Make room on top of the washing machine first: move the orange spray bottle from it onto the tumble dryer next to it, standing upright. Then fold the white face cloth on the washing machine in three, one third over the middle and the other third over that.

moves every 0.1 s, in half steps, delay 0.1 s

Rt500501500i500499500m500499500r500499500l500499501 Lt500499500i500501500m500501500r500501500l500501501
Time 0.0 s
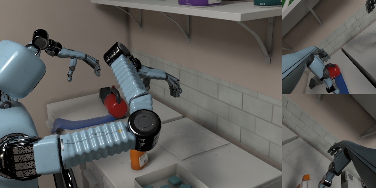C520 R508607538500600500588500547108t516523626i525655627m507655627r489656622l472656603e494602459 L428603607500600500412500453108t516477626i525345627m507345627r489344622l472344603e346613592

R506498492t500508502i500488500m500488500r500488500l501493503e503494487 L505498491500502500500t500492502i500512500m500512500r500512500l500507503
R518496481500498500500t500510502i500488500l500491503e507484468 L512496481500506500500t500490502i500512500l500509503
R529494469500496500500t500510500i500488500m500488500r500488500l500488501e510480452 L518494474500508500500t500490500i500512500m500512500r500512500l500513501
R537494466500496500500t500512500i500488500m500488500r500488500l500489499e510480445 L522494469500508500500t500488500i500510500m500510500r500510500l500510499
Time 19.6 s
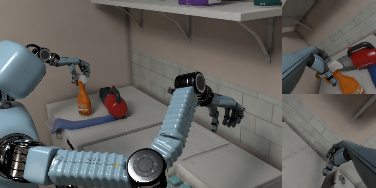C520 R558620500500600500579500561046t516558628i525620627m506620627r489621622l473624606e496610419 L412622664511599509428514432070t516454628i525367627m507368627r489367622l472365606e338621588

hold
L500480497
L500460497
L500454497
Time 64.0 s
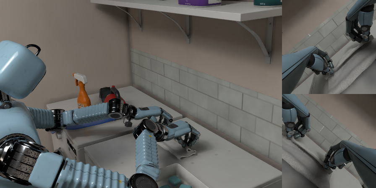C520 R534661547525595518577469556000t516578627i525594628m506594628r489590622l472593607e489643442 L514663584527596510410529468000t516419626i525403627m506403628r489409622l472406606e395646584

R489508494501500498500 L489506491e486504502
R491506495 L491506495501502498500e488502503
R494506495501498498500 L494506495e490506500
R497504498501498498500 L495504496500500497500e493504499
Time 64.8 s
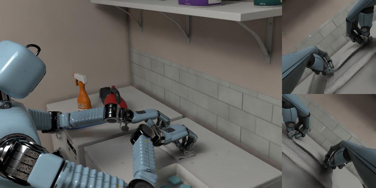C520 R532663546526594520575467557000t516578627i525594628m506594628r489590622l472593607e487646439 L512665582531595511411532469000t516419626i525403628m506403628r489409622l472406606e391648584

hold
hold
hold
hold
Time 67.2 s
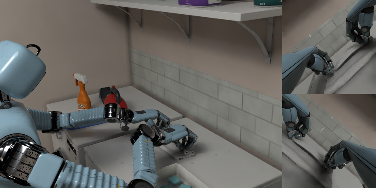C520 R532663546526594520575467557000t516578627i525594628m506594628r489590622l472593607e487646439 L512665582530595511411532469000t516419626i525403628m506403628r489409622l472406606e391648584

hold
hold
hold
hold
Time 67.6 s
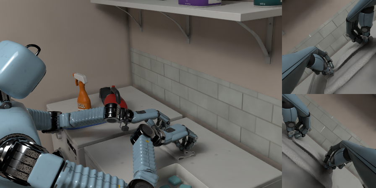C520 R532663546526594520575467557000t516578627i525594628m506594628r489590622l472593607e487646439 L512665582530595511411532469000t516419626i525403628m506403628r489409622l472406606e391648584

R500496500 L500494500
L502488501500500503500
R503494500 L502484501
R503492500499500502500 L503484500
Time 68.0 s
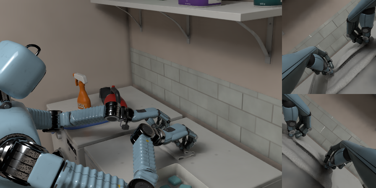C520 R532663546526595520575467557000t516578627i525594628m506594628r489590622l472593607e488646440 L512663582529595511410531469000t516419626i525403628m506403628r489409622l472406606e392647584

R502492501 L503482500499502502500
R500492503499498502500 L502482501
R499494502 L502484501
R501494498499500502500 L503484500499502502500
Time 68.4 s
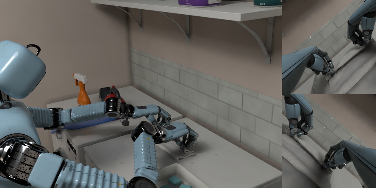C520 R532661546525595519575469558000t516578627i525594628m506594628r489590622l472593607e488644440 L513660583529595510410530470000t516419626i525403628m506403628r489409622l472406606e393644585

R501494498 L501486498
R500494500 L500490500502500501500
L500492500
R498496499499498502500
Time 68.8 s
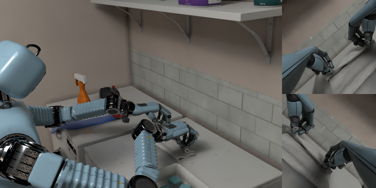C520 R532660546524595518576470558000t516578627i525594628m506594628r489590622l472593607e489643440 L513657583528596510409529470000t516419626i525403628m506403628r489409622l472406606e394642586

L495498496
R498498499500500500500 L491500495
R496500499 L488504493
R494502498 L487506490499500502500
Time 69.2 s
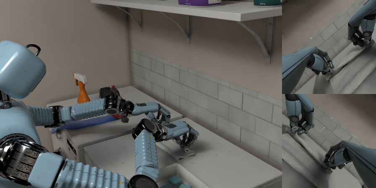C520 R532660546524595518576470558000t516578627i525594628m506594628r489590622l472593607e489643440 L512657582528596510409529470000t516419626i525403628m506403628r489409622l472406606e394642586

R495502496 L489506491
R495502496 L489504494
L491506495
R497502500 L492508497
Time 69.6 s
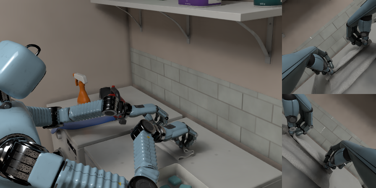C520 R531661545524595518575470558000t516578627i525594628m506594628r489590622l472593607e489644440 L509658580527596510409529470000t516419626i525403627m506403628r489409622l472406606e391644586

R497504500 L494510498
R498506499 L494510498
R498504499 L495508496
R498504499 L495510496
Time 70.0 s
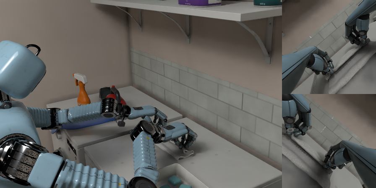C520 R531662545524595518576470558000t516578627i525594628m506594628r489590622l472593607e488644440 L508661580527596509409529470000t516419626i525403627m506403628r489409622l472406606e390645586

L497510498
R498502499 L498508499
R498502499 L498508499
R498504499 L498506499
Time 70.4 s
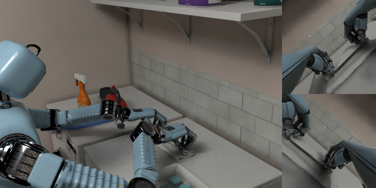C520 R531663545524595518576470558000t516578627i525594628m506594628r489590622l472593607e488645439 L508663579527596509409528470000t516419626i525403627m506403628r489409622l472406606e389646585

hold
L500500500
hold
hold
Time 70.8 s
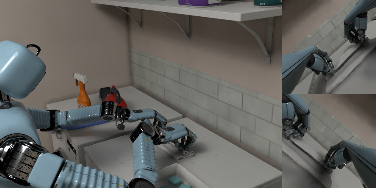C520 R530663545524595518576470558000t516578627i525594628m506594628r489590622l472593607e488645439 L508663579527596509409529470000t516419626i525403627m506403628r489409622l472406606e389646585

R498496499i499496499m500497499r500501500 L498496499
R497494498t500502500i500503500m501504500r500508501l499507501 L496494499t500501501i500498500m501497500r500493501l499494501
R495494496t500491501i500515500m501515500r500515501l499518501 L496494499t500512502i500487500m501486500r500483501l498484501
R495494496t500482501i501522500m500518500r500527500l500524500 L495496496t500520502i500479500m500484500r500478501l499481501
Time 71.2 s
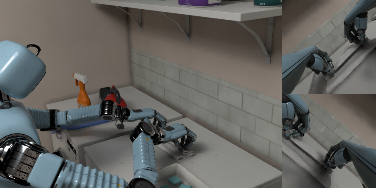C520 R530662545524595518575470558002t516578627i525596628m507597628r489595623l471597607e488645439 L507663579527596509409529470003t516420626i525401628m507401628r489404623l472402607e389646585

R497496498i500520500m499516500l500515500 Lt500518501i500482500m500484500l501481498
Rt500490499m499512499l501512498 Lm500490500r500487499l501486499
Rm500507499r500505499 Lt500504499m500494499l501492499
Rt500498500l501505499
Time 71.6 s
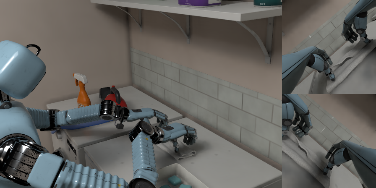C520 R530662544524595518576470558042t516560627i525619628m506618627r489619623l472621606e488645439 L507662579527596509409529470043t516440628i525381628m507381628r489381623l472378607e389646586

Lt500501500
hold
R498498499 L500498500t500495499i500506499m500506500r500506500l500506500
R500492497 L500494500t500490500i500510500m500510500r500511500l500510500
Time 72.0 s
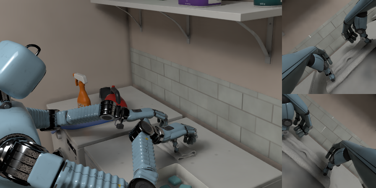C520 R529662544524595518575470558044t516559628i525619628m506619627r489620622l472623606e488645439 L507662579527596509409529470042t516440627i525382627m507382627r489381623l472379606e389646586

R502486497499500502500 L500492500t500498500i500501500m500501500r500506500l500505500
R504480495498500503500 L500490500t500497499i500504500m500503500r500503500l500503500
R505474491498500503500e512476494 L498490499t500496500i500501500m500501500r500502500l500502500
R505472487498500503500 L500488497t501492500i500504500m500503500
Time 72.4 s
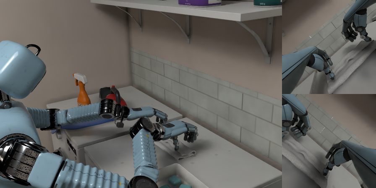C520 R530658544522596517576472559044t516559628i525619628m506619627r489620622l472623606e489643439 L507661579527596509409529470031t516435627i525388627m507387627r489388623l472386606e389645586

R506468482498500503500 L500488497t500498500m500502500
R507466478496498505500 L500488497t500500499i500503500m500502500
R510466475496498505500 L500490497t500501501i500501500m500502500
R511462470496498505500 L501492498t500500501
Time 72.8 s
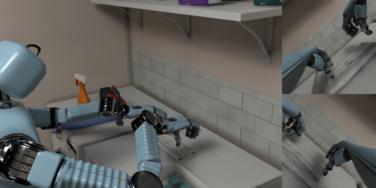C520 R532651538519597515576476560044t516559628i525619628m506619627r489620622l472623606e492636435 L507658579527596509409529470023t516430627i525391627m507390627r489390623l472387606e390644586

R510460467496498505500 L502496497
R511456463496498505500 L507498491
R515456458495496506500 L512500484501500498500
R517454455495496506500 L516500480
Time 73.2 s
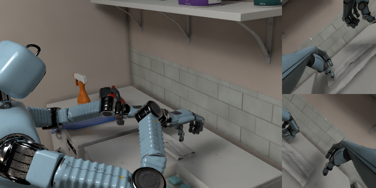C520 R534642532515598512576480562044t516559628i525619628m506619627r489620622l472623606e494631431 L508658577527596510409529470023t516430628i525391627m507391627r489390623l472387606e391644586

R517456455496496505500 L518500474500500497500
R516458457496496505500e503462464 L521502470
R515458456496496505500 L521502470501500498500
R513460457498496503500 L521502470
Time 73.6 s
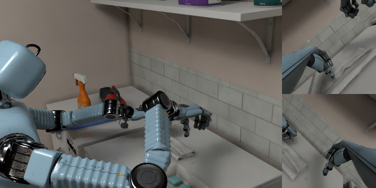C520 R538632520511599509574486566044t516559628i525619628m506619627r489620622l472623606e495621421 L513658571529595510409530470023t516430628i525391627m507391627r489390623l472387606e398647582

R511464460498496503500 L519506472500502497500
R510468462498498503500 L517506475501502496500
R507474465498498503500 L512502481
R503484480 L510502485501500498500
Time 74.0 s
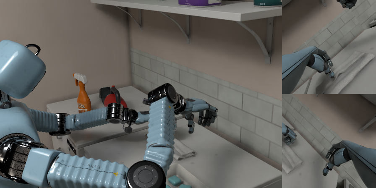C520 R540626512509599508573488567044t516559628i525619628m506619627r489620622l472623606e495617416 L517659566530595510410532471023t516430628i525391627m507391627r489390623l472387606e401649579

L506504489
R500500500 L505508494500500497500e504504498
L504508495
L502508494
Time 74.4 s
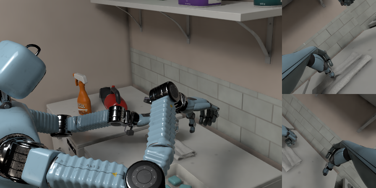C520 R540625511508599508573489568044t516559628i525619628m506619627r489620622l472623606e494616415 L519661564532594510410533471023t516430628i525391627m507391627r489390623l472387606e403651578

L501508496501500498500
L501508498
R499500502 L500508497
L500506497
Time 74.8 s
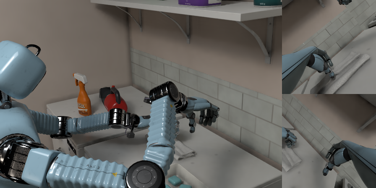C520 R540624511508599508573489568044t516559628i525619628m506619627r489620622l472623606e494616415 L519662563532594511411534471023t516430628i525391627m507391627r489390623l472387606e403652577

hold
hold
hold
L498502499
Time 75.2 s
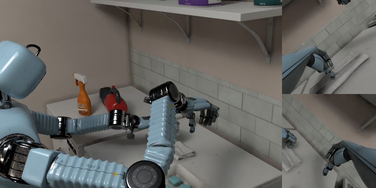C520 R540624511508599508573489568044t516559628i525619628m506619627r489620622l472623606e494616415 L519663563532594511411534471023t516430628i525391627m507391627r489390623l472387606e403652577

L498506499
L500508500
L500508500499500502500
L500508500
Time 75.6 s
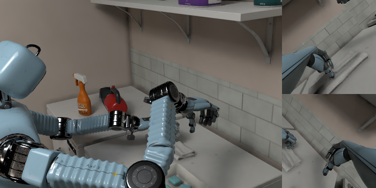C520 R540624511508599508573489568044t516559628i525619628m506619627r489620622l472623606e494616415 L519664563532594511410534471023t516430628i525391627m507391627r489390623l472387606e402653577

L501506498
L500504500
L500502500
L502502501500500503500
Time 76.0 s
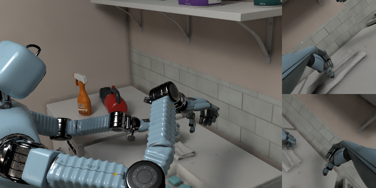C520 R540624511508599508573489568044t516559628i525619628m506619627r489620622l472623606e494616415 L519666563532594510410533471023t516430628i525391627m507391627r489390623l472387606e402653576

L502502501
L503500502
L505500504499500502500
L506498505
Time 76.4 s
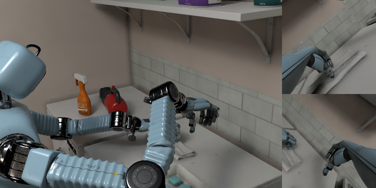C520 R540624511508599508573489568044t516559628i525619628m506619627r489620622l472623606e494616415 L520666563530595510410532471023t516430628i525391627m507391627r489390623l472387606e404652576

L506498505
hold
hold
hold
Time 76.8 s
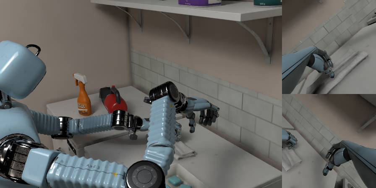C520 R540624511508599508573489568044t516559628i525619628m506619627r489620622l472623606e494616415 L521666564530595510410531471023t516430628i525391627m507391627r489390623l472387606e404652576

L498496499499500502500t500501500
L497494498499500504500
L495494496499500504500
L495496496499500504500
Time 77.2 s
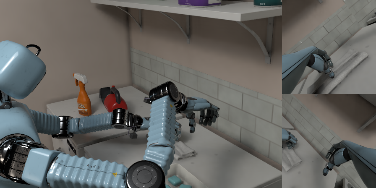C520 R540624511508599508573489568044t516559628i525619628m506619627r489620622l472623606e494616415 L521665563527596509409529471024t516431628i525391627m507391627r489390623l472387606e405651577

L496494499499500504500t500499500
L497492498499500504500
hold
hold
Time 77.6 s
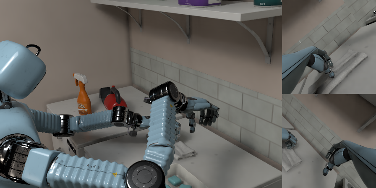C520 R540624511508599508573489568044t516559628i525619628m506619627r489620622l472623606e494616415 L520664563525596509408526471023t516431628i525391627m507391627r489390623l472387606e406650577

hold
L500500503498500506500t500496499i500505500m500505500r500505500l501505500
L500500503496500512500
L502500504496500512500t500496499i500505500m500505500r500505500l500505500
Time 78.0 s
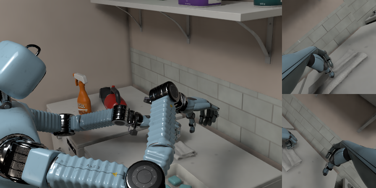C520 R540624511508599508573489568044t516559628i525619628m506619627r489620622l472623606e494616415 L520664563520598507407521470017t516428627i525395628m507394627r489394623l473391606e407648577

L502500501497500510500i500503500m500504500r500503500l500503500
L502502501497500508500
L503502500498500506500t500499500m499500500
L500502500498500506500m500501500
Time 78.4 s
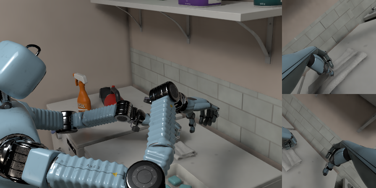C520 R540624511508599508573489568044t516559628i525619628m506619627r489620622l472623606e494616415 L520665563514599505406515470011t516425627i525398628m506398627r489397623l473394606e410646578

L498504499m501500500
L500506500m501500500
L500506500499500502500
L498504499
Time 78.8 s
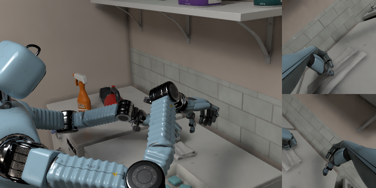C520 R540624511508599508573489568044t516559628i525619628m506619627r489620622l472623606e494616415 L520666563512599504406512470010t516424627i525398628m507398627r489397623l473394606e410645577

hold
hold
hold
hold
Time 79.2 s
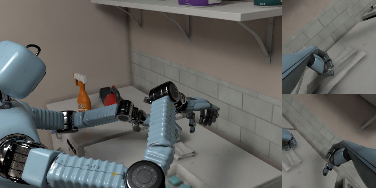C520 R540624511508599508573489568044t516559628i525619628m506619627r489620622l472623606e494616415 L520666563512599504406512470010t516424627i525398628m507398627r489397623l473394606e410646577

L500500500
L500502500
L500502500
L500502500
